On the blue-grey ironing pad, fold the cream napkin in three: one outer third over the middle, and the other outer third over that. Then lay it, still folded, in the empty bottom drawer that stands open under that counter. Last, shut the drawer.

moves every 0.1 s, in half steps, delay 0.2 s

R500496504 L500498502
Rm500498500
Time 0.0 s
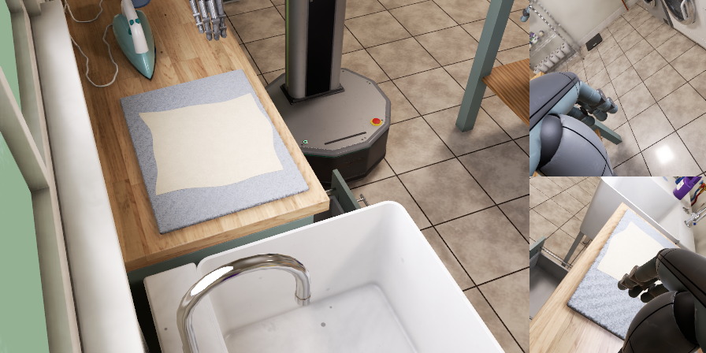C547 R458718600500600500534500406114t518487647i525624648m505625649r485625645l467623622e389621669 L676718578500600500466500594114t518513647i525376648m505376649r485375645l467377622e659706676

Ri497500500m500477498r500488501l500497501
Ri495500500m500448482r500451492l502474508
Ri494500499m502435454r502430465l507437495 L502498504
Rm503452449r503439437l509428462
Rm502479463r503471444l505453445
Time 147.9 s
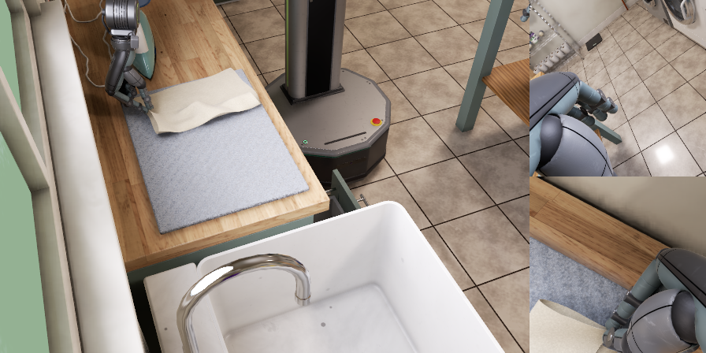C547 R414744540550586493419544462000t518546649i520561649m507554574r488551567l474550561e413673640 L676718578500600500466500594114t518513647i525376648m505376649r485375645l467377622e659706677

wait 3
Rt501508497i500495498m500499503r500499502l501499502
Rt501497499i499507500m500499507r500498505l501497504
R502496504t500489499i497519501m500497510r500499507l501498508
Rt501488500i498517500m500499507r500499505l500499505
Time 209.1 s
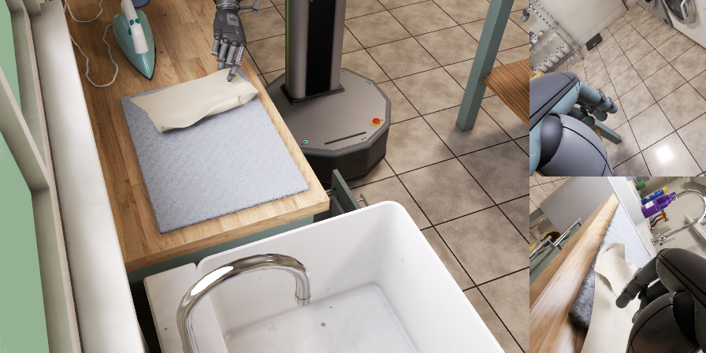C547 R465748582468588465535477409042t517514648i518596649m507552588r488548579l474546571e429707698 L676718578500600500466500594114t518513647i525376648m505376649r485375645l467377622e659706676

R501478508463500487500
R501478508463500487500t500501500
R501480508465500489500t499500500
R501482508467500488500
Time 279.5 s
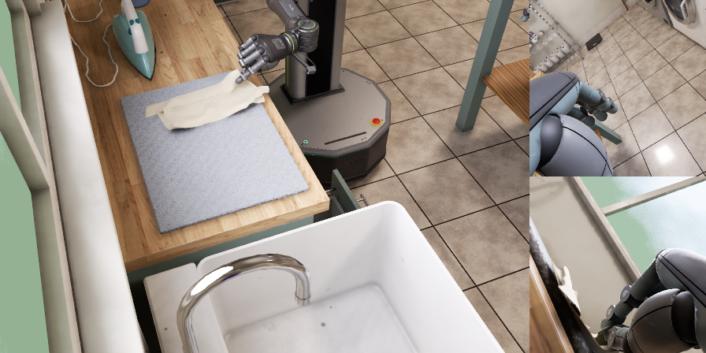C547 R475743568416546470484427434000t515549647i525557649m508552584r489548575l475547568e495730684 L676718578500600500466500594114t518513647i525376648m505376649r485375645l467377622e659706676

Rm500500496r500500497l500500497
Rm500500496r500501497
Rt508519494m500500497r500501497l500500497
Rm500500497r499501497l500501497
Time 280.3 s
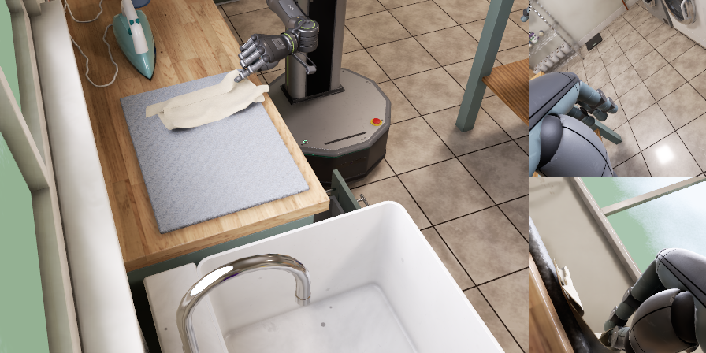C547 R475743568416546470484427434000t512550647i522557649m508553575r488549568l474549561e495730684 L676718578500600500466500594114t518513647i525376648m505376649r485375645l467377622e659706676

R505480510467518488500r500502499
R507476510463520487500
R507476510461522485500
R507476510459522485500
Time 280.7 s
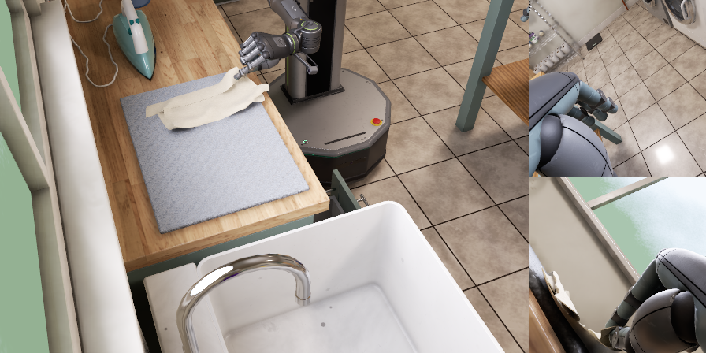C547 R475741569416545469478421443000t511550647i520558649m508553575r488551567l474550561e497730683 L676718578500600500466500594114t518513647i525376648m505376649r485375645l467377622e659706676

R507478510459522485500
R507480510461522487500
R509480507461522487500
R511482507461524485500
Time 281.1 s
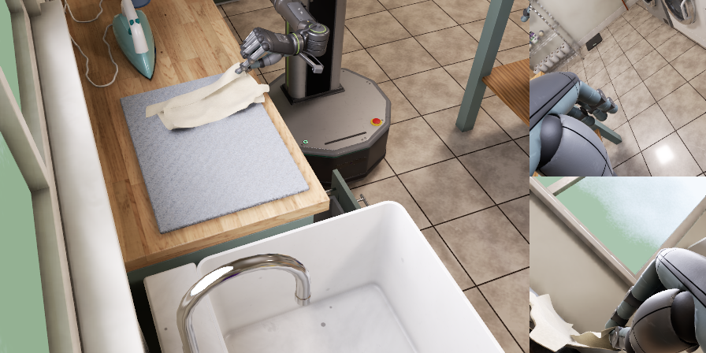C547 R476738570417546469466413465000t511550647i520558648m508553575r488551567l474550561e500729679 L676718578500600500466500594114t518513647i525376648m505376649r485375645l467377622e659706676

R511482509459524485500
R511482509461522485500
R509484507469518488500
hold
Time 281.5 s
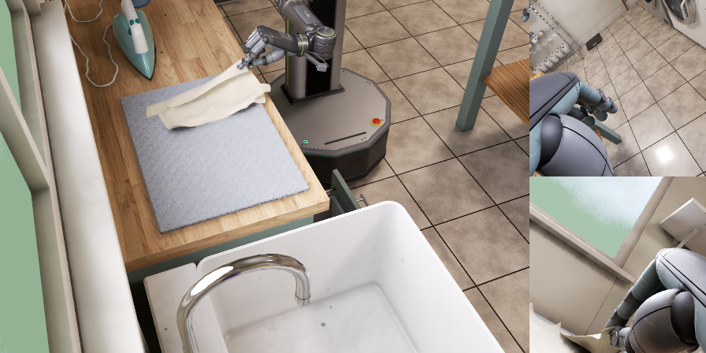C547 R478735571416545469456411489000t511550647i520558648m508553575r488551567l474550561e503729673 L676718578500600500466500594114t518513647i525376648m505376649r485375645l467377622e659706676

hold
hold
hold
hold
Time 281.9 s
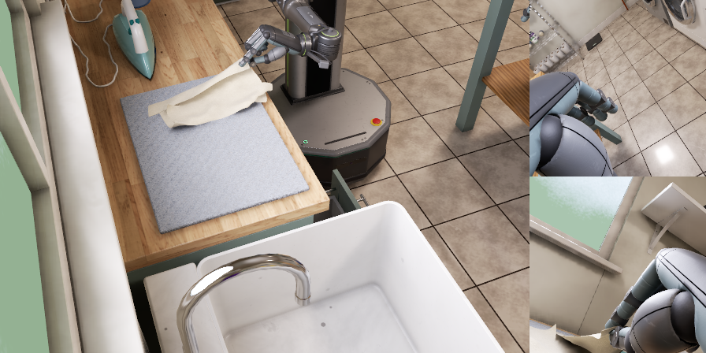C547 R479734572416545469452412501000t511550647i520558648m508553575r488551567l474550561e505728669 L676718578500600500466500594114t518513647i525376648m505376649r485375645l467377622e659706676

hold
R507500489
R514502479
R524504466
R527506460
R529508458504498502500
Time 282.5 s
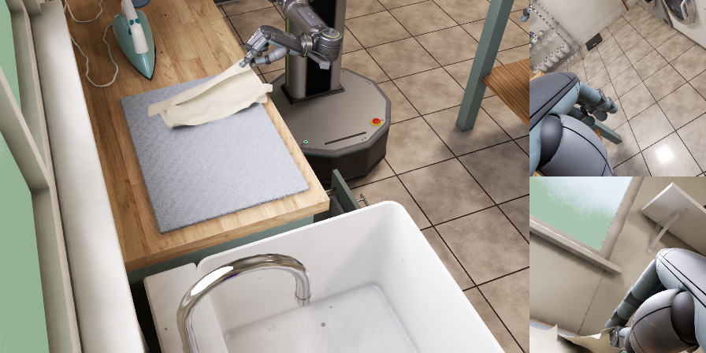C547 R480734570416545469452412501000t511550647i520558648m508553575r488551567l474550561e506727667 L676718579500600500466500594114t518513647i525376648m505376649r485375645l467377622e659706676

R527512458508496503500
R525516460512494503500
R525520460514492505500
R523520464514490505500
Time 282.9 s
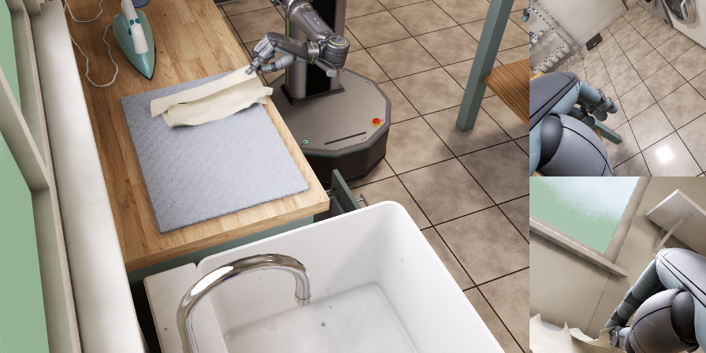C547 R484735564416545470453412500000t511550647i520558648m508553575r488551567l474550561e508726660 L676718578500600500466500594114t518513647i525376648m505376649r485375645l467377622e659706676

R520518468514492503500
R512512479510494501500
hold
hold
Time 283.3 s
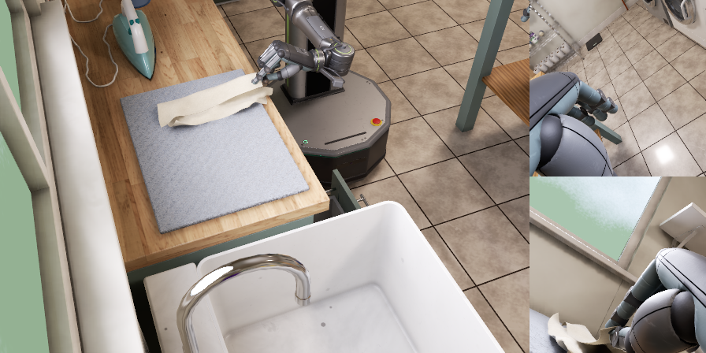C547 R488739558416545470456411491000t510550647i520558648m508553575r488551567l474550561e511724655 L676718578500600500466500594114t518513647i525376648m505376649r485375645l467377622e659706676

hold
R500498502
hold
hold
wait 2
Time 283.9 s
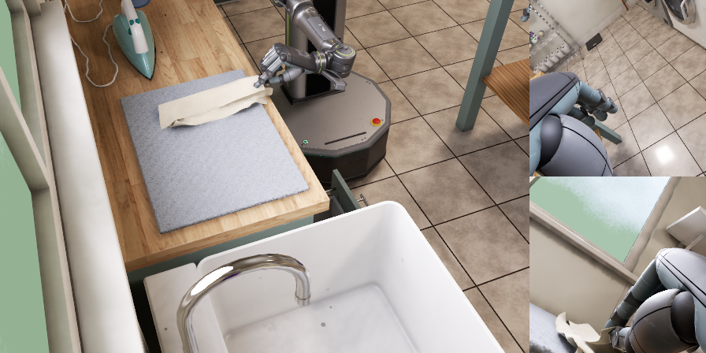C547 R489740556416546470456411488000t510550647i520558648m508553575r488551567l474550561e511723654 L676718578500600500466500594114t518513647i525376648m505376649r485375645l467377622e659706677

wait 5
R502502496502498502500
R505504490504498502500
R509506485506496504500
R511506483506496502500
R511508483506496502500
R511506483506496502500
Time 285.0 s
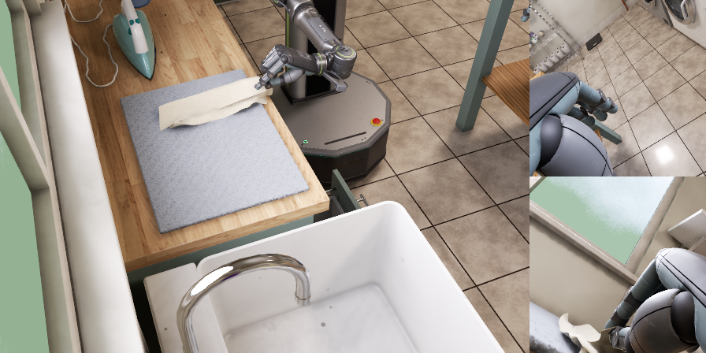C547 R490740555416545470457411486000t510550647i520558648m508553575r488551567l474550561e512723652 L676718579500600500466500594114t518513647i525376648m505376649r485375645l467377622e659706677

R507504487
hold
hold
hold
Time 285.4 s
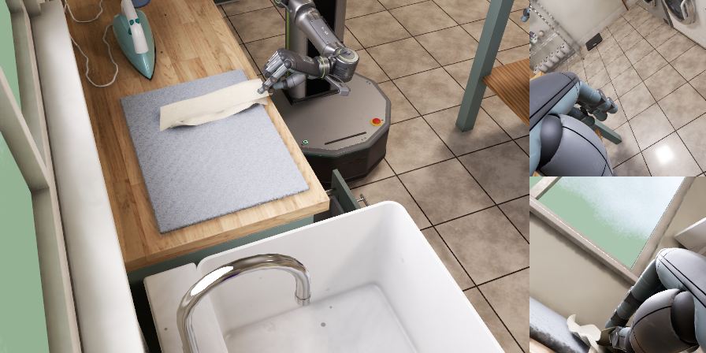C547 R492742552416545469458411482000t510550647i520557648m508553575r488551567l474550561e513722650 L676718578500600500466500594114t518513647i525376648m505376649r485375645l467377622e659706677

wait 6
Rt509518494i503482492
R500496500t509511496i502489495m500500503r500499502l501499502
Rt508499500i499504500m500499507r500497507l501499503
R500494498t507490501i497518503m500497510r500498506l501498509
Rt508488501i497517501m500498509r500498509l500498505
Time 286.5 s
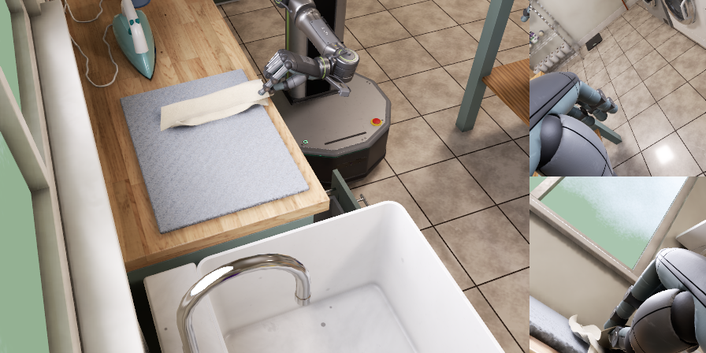C547 R492742551416545469458411482000t511550647i521557648m508553576r488550568l474549561e513722650 L676718578500600500466500594114t518513647i525376648m505376649r485375645l467377622e659706677

Rt507489501i498514500m500500503l500499503
Rt501495500i499503499m500500503l500500502
Rt500499500m500501502r500500502
Rt499501500i500498500
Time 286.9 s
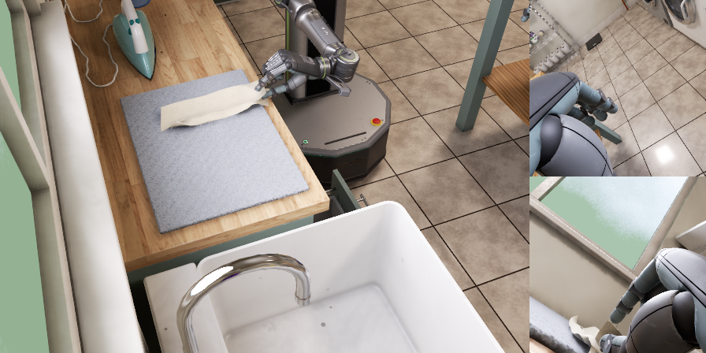C547 R492741551416545469458411482007t519538648i518574649m508551585r488548577l474547568e513722649 L676718578500600500466500594114t518513647i525376648m505376649r485375645l467377622e659706677

Rt499501500m500501502l500500502
hold
R504488504t500496500i500504500
R514472505t500492500i500508500l501499500
R515456509501500492500t500489500i499511500
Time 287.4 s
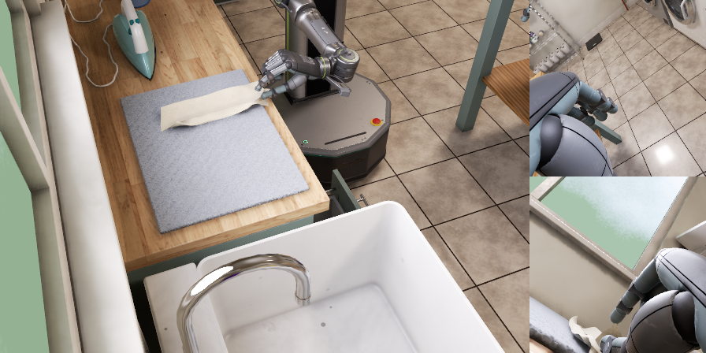C547 R492741551416545469458411482006t518538648i518573649m508552589r488548579l474547571e513722649 L676718578500600500466500594114t518513647i525376648m505376649r485375645l467377622e659706677

R503446510504498480500t500489500i499512500
R483444511507496465500t500489500i500511500
R463442513509494457500t500489500i500511500
R449446512508492451500t500488500i500511500
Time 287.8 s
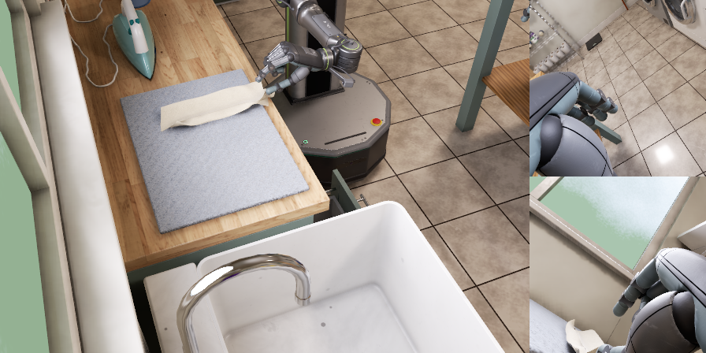C547 R494735552419551470453414480025t518526648i518585649m508552589r488548579l475546571e514722651 L676718578500600500466500594114t518513647i525376648m505376649r485375645l467377622e659706677

R439456513508492451500t500488500i500511500
R435466511508492451500t500488500i500511500
R432478509510492451500t500489500i500511500
R430486507510492449500t500489500i500511500
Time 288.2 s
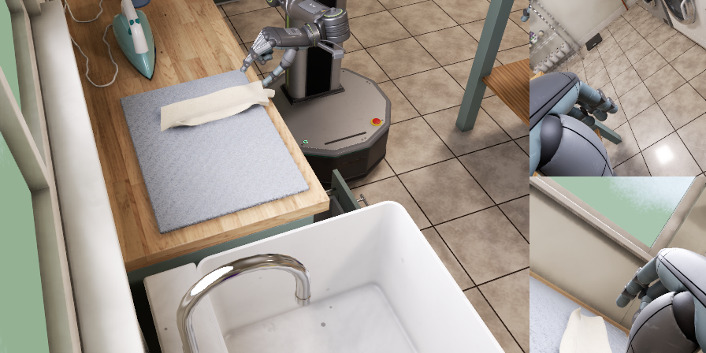C547 R487729554436571470433430474046t518512648i518599649m508552589r488548579l475546571e506725655 L676718579500600500466500594114t518513647i525376648m505376649r485375645l467377622e659706677

R426492508510494449500t500489500i500511500
R426496508510494449500t500488500i500511500
R432498507510492449500t500489499i500511499
R434504509510492451500t500491499i500508499
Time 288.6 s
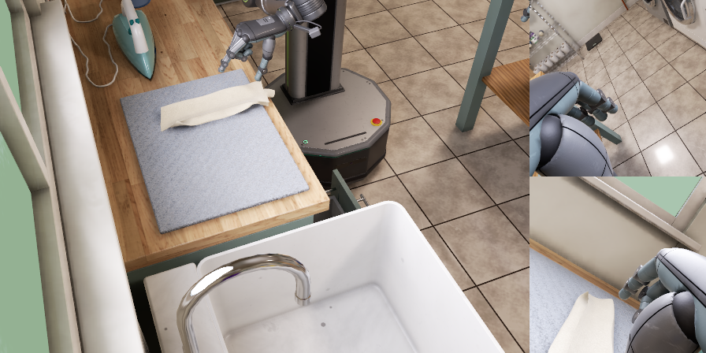C547 R476728554459587472418452468067t518498648i518614649m508552589r488548579l475546571e489724653 L676718578500600500466500594114t518513647i525376648m505376649r485375645l467377622e659706676

R435512511510492451500
R437520513512494451500
R441528514512494449500
R453528514511494455500
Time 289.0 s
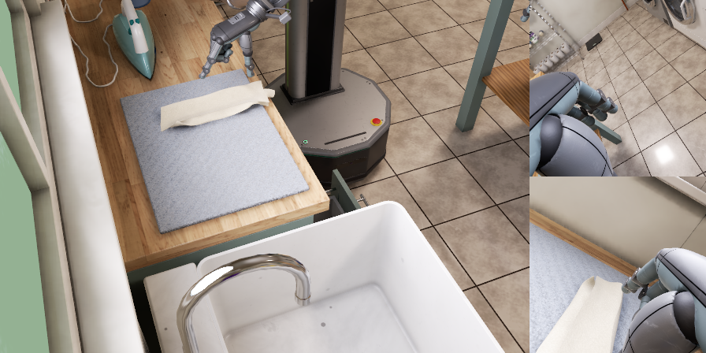C547 R467730555485596475410476463082t518487647i518622648m508552589r488548579l475546571e464718649 L676718578500600500466500594114t518513647i525376648m505376649r485375645l467377622e659706676

R469518512508496469500
hold
hold
hold
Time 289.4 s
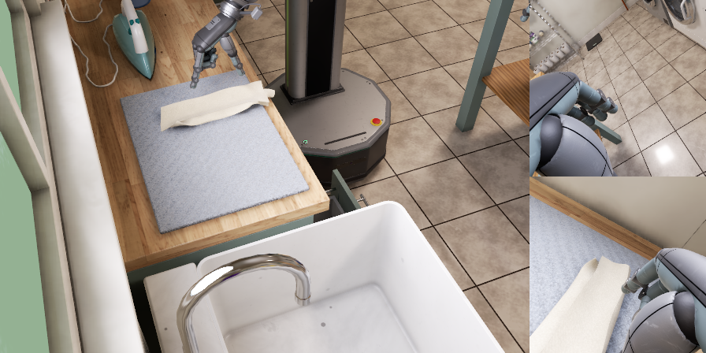C547 R461734557507598480408498460082t518487647i518622648m508552589r488548579l475546571e441708650 L676718578500600500466500594114t518513647i525376648m505376649r485375645l467377622e659706676

hold
hold
hold
hold
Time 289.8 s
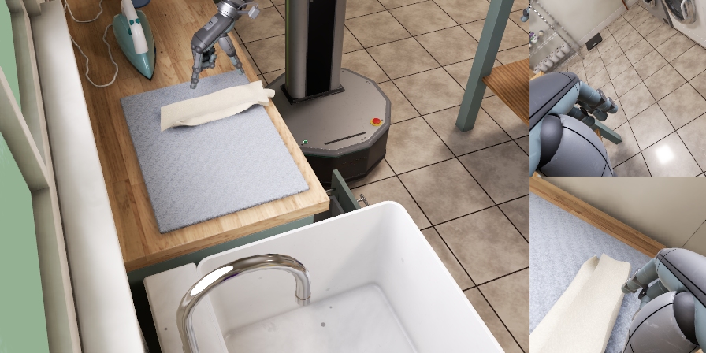C547 R461734557508598481408500460082t518487647i518622648m508552589r488548579l475546571e438706650 L676718578500600500466500594114t518513647i525376648m505376649r485375645l467377622e659706676

hold
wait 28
R502520500502502502500
R504542496504502504500
R506558494506502504500
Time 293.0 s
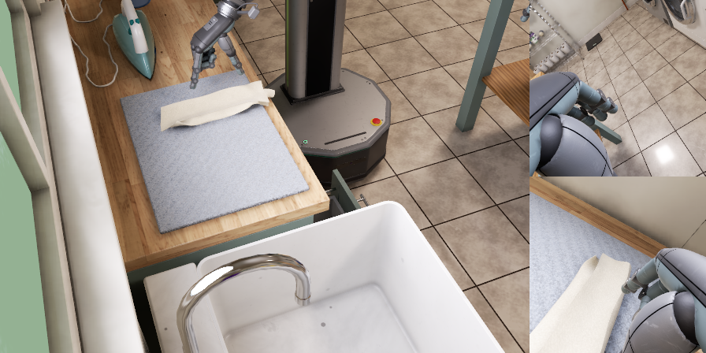C547 R461735557508598481408500460082t518487647i518622648m508552589r488548579l475546571e438706650 L676718578500600500466500594114t518513647i525376648m505376649r485375645l467377622e659706676

R507556491
R507548491
R505538492
R504524496
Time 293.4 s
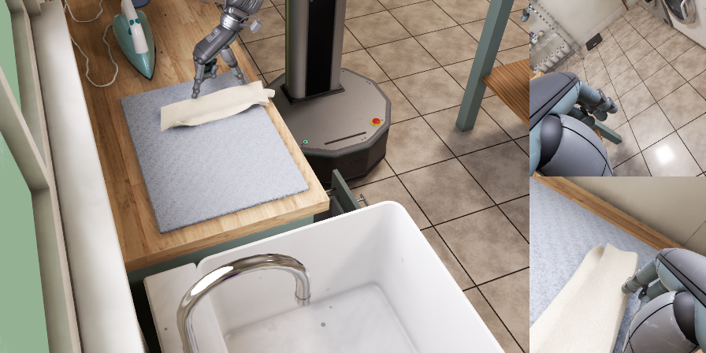C547 R461743556507598484408500461082t518487647i518622648m508552589r488548579l475546571e443709651 L676718578500600500466500594114t518513647i525376648m505376649r485375645l467377622e659706676

hold
hold
Ri500502499
hold
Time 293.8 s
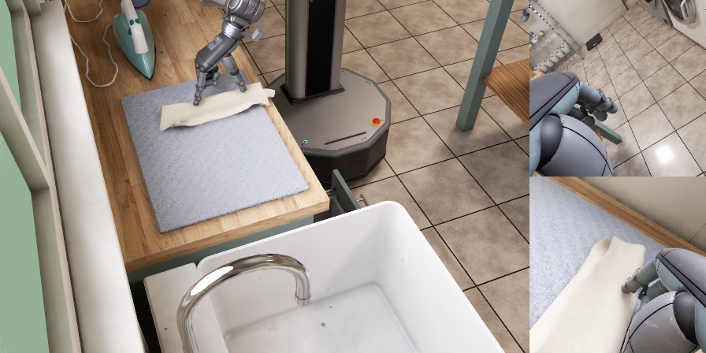C547 R462747555507599484408500461082t518487647i518622648m508552589r488548579l475546571e446711651 L676718578500600500466500594114t518513647i525376648m505376649r485375645l467377622e659706676

Ri500503499
hold
Ri500505498
Ri500504499
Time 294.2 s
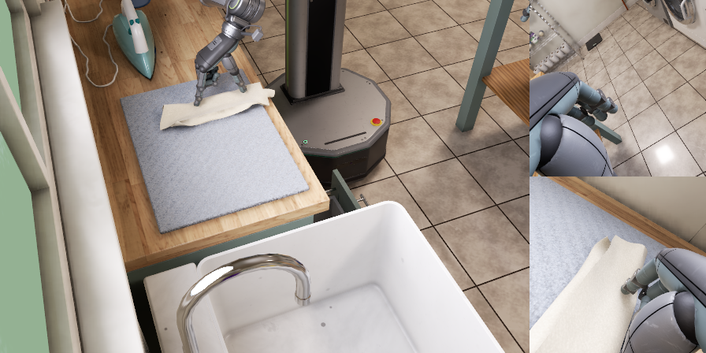C547 R462747555506598484408500461082t518487647i518622649m508552589r488548579l475546571e446712651 L676718578500600500466500594114t518513647i525376648m505376649r485375645l467377622e659706676

R502496502i500502499
Ri500501500
hold
hold
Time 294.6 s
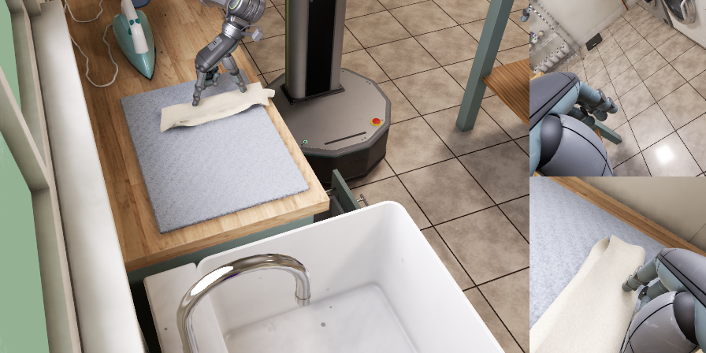C547 R462747555507598484408500461083t518487647i518625647m508552589r488548579l475546571e447712651 L676718578500600500466500594114t518513647i525376648m505376649r485375645l467377622e659706676

hold
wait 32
R494482502
R482468499
R461462493
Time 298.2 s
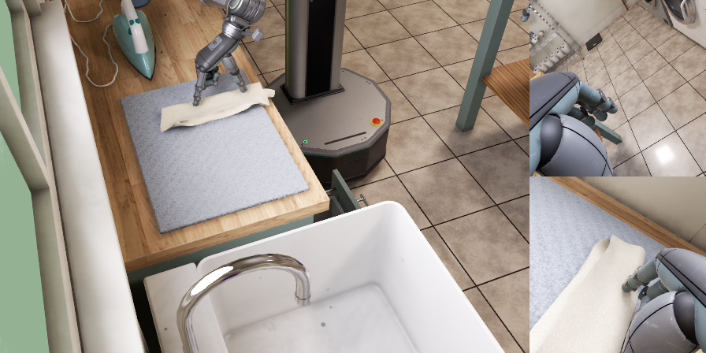C547 R462747555507598484408500461083t518487647i518624648m508552589r488548579l475546571e447712651 L676718578500600500466500594114t518513647i525376648m505376649r485375645l467377622e659706676

R441466486500498500500
R424476482500496500500
R418488478500494500500
R430506479
